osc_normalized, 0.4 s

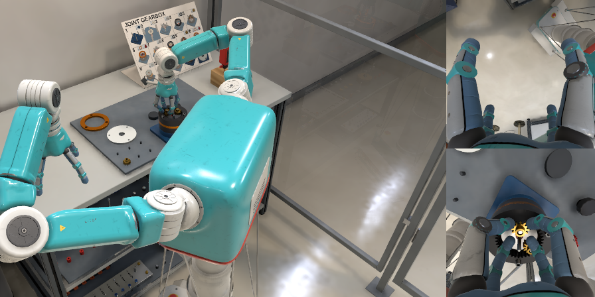R 339 -380 967, 0 0 -100, -64 -77 0, 27, tips 0 -20 122, 20 0 122, 0 21 123, -20 0 123. L 321 270 1204, 0 0 -100, 0 -100 0, 126, tips 0 73 123, 73 0 123, 0 -73 123, -73 0 123. Base. Camera -266 888 1947, 21 -74 -64, -94 -33 6

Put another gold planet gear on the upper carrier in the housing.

[0.006, 0.020, 0.143, 0.001, -0.001, 0.042, 0.41, 0.000, -0.025, 0.005, 0.024, 0.000, 0.005, 0.000, 0.022, 0.000, -0.022, 0.000, 0.000, 0.000, 0.000, 0.000, 0.000, 0.000, 0.000, -1.00, 0.000, 0.000, 0.000, 0.000, 0.000, 0.000, 0.000, 0.000, 0.000, 0.000, 0.000, 0.000, 0.000, 0.000, 0.000]
